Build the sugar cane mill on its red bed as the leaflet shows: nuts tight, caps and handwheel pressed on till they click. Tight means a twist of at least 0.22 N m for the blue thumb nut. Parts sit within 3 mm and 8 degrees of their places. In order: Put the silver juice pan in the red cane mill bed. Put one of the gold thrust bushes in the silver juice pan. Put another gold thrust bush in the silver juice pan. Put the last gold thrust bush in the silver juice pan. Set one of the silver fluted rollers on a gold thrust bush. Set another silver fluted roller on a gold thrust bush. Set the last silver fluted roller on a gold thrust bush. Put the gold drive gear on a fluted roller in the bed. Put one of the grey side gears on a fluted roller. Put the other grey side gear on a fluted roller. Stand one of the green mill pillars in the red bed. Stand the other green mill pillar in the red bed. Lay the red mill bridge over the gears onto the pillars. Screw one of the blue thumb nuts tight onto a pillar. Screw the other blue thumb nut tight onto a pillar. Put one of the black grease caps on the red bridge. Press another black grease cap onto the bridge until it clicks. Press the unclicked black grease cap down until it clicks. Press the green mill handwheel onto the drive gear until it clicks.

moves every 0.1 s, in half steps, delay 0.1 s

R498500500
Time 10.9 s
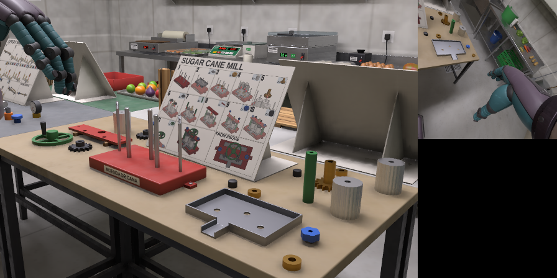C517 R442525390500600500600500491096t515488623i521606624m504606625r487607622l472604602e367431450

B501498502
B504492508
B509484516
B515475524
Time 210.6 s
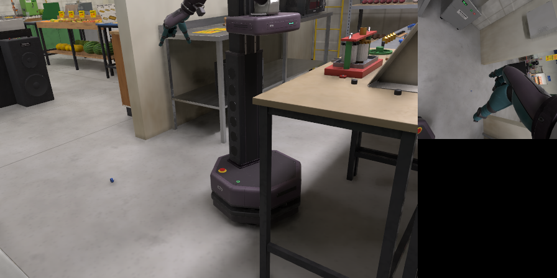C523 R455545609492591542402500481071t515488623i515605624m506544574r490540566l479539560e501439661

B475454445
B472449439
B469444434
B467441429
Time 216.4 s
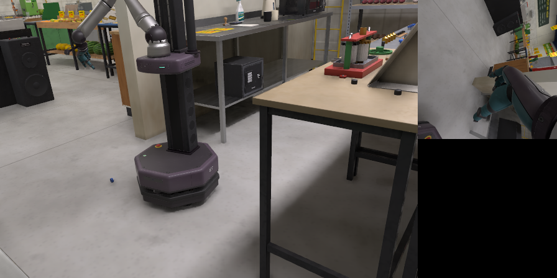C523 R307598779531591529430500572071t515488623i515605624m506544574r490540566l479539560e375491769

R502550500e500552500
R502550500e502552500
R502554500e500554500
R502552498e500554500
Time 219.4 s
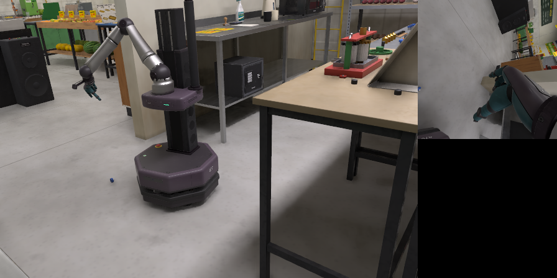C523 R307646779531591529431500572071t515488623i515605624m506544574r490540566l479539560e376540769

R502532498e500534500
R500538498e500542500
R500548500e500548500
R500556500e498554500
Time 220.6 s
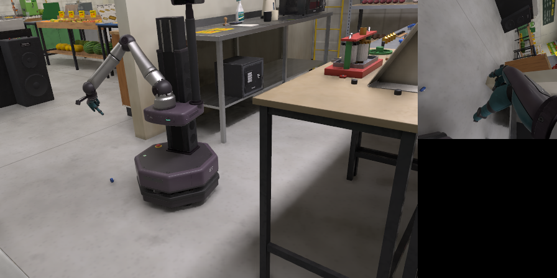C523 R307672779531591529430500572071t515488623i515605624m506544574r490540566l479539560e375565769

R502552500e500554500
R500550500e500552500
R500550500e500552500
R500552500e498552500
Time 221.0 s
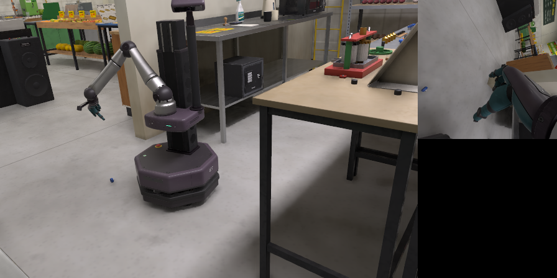C523 R307680779531591529431500572071t515488623i515605624m506544574r490540566l479539560e375573769

R502550498e500550500
R502548498e500550500
R502548498e502550500
R500552500e500552500
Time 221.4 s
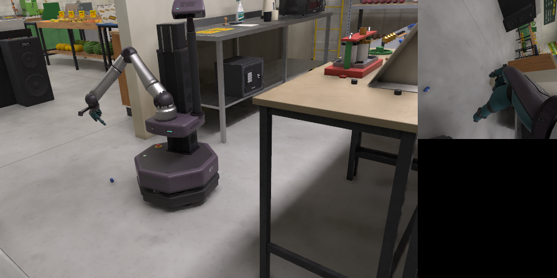C523 R307689779531591529430500572071t515488623i515605624m506544574r490540566l479539560e375582769

R500552500e500552500
R500550500e500552500
R502550500e500552500
R502550500e502552500
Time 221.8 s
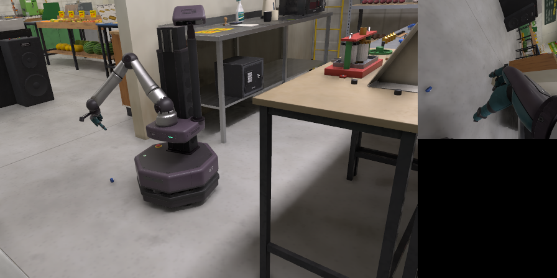C523 R307698779531591529430500572071t515488623i515605624m506544574r490540566l479539560e375591769

R502552500e500552500
R500552500e500552500
R500550500e500552500
R500550500e500552500
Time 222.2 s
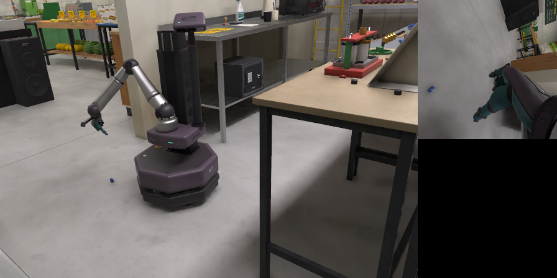C523 R307707779531591529430500572071t515488623i515605624m506544574r490540566l479539560e375600769

R500550500e500552500
R500552500e500552500
R500550500e500552500
R502550500e502552500
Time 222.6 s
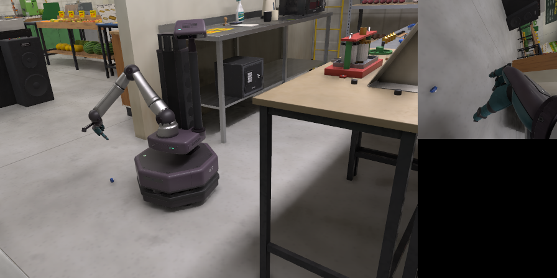C523 R307716779531591529430500572071t515488623i515605624m506544574r490540566l479539560e375609769

R502550500e502552500
R502550500e502552500
R500544500e504550498
R500536500e506544498
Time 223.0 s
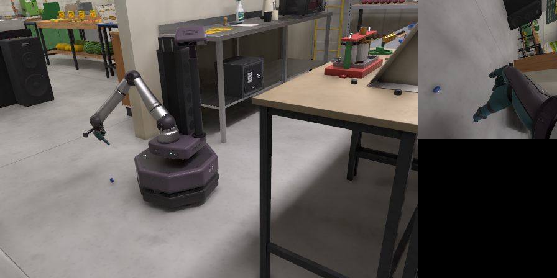C523 R307724779531591529430500572071t515488623i515605624m506544574r490540566l479539560e375617769

R500526500e506532498
R500516498e502520500
hold
hold
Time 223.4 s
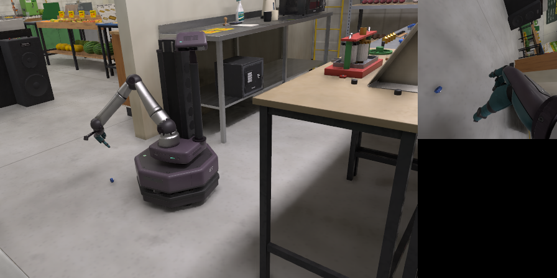C523 R307727779531591529430500572071t515488623i515605624m506544574r490540566l479539560e376622769

hold
R500516500502500498500t500505501i500497501e486504489
R500534500504500494500t500514501i500488501e471512479
R500560498508502490500t500514501i500488501
R498582498512502489500t500511501i500488500
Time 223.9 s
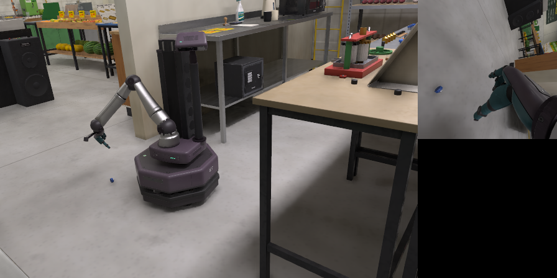C523 R307731779532590530431500572060t515495624i515596626m506544574r490540566l479539560e372623766

R498604498515502485500i500489500
R496616498517502485500t500503498i500489500e410594488
R496624498519502483500t500508499i500495500e409608486
R496628498519502483500t500506500i500500499e413616482
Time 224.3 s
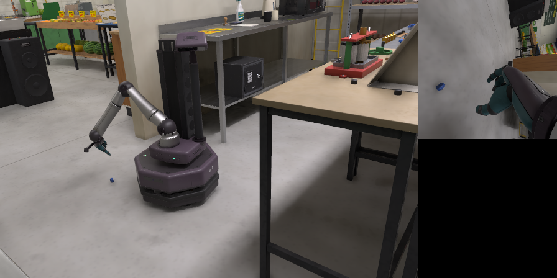C523 R307748779540584537432501573043t515505625i515582625m506544574r490540566l479539560e358638764

R496628498519502481500t500504500i500494500m500500499r500500499l500500499e419622475
R498628498519502481500t500503500i500498500m500500501r499500500e427626469
R498622498515500485500t500504500i500495500m500500499e441622470
R500614498510500490500t501512499i501490499m500500497r500500498l500500498e455610474
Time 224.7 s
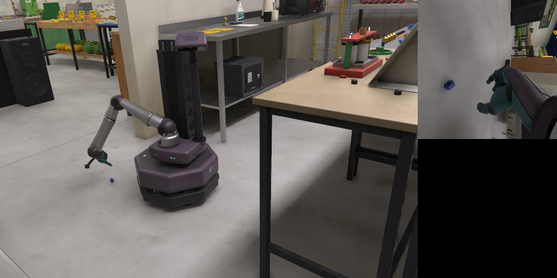C523 R307769779550574545433500574035t515511624i515579625m506544574r490540566l479539559e345658760

R500598500t500502500i500498500m500500499r501500500l501500500e471592485
R500580500i500504500m500500501r500500501l500500501
R500558502t500495500r500500501
R500540500
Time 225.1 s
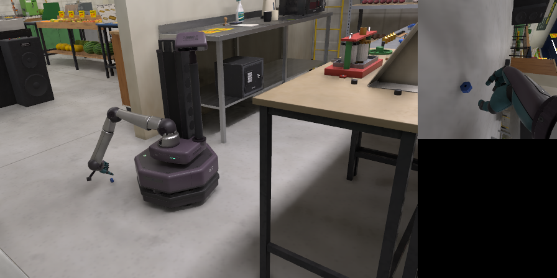C523 R307785779553571547433500574030t515515624i515578625m506544573r490540566l479539559e340672757

R500522500
hold
R500502500500500500500
hold
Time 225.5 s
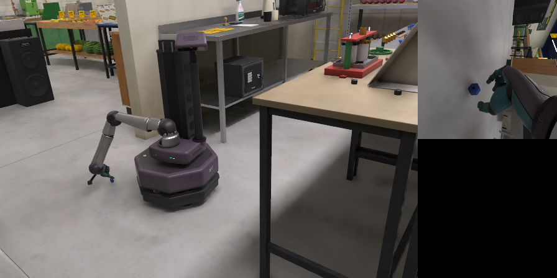C523 R307790779552571547433500574033t515513624i515580625m506544574r490540566l478539560e340674757

hold
hold
hold
R498498500
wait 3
R500510500
R500522500
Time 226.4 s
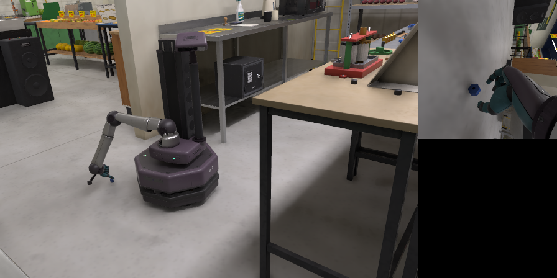C523 R306790779552571547433500574033t515513624i515580625m506544574r490540566l478539560e340675756

R500534500
R500536500
R500534500e498534502
R498526500t500507500i500494500e498530502
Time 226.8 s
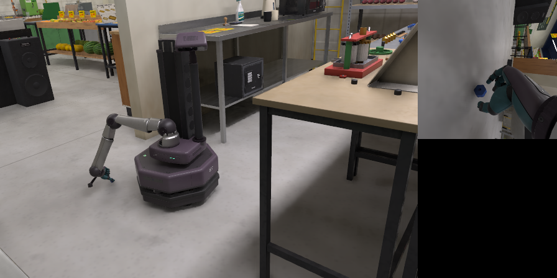C523 R306796779552571547433500574034t515513624i515580625m506544574r490540566l478539560e339680755

R500516500t500513500i500488500
R500508500
Rt500510500i500489500
Rt500499500i500499500
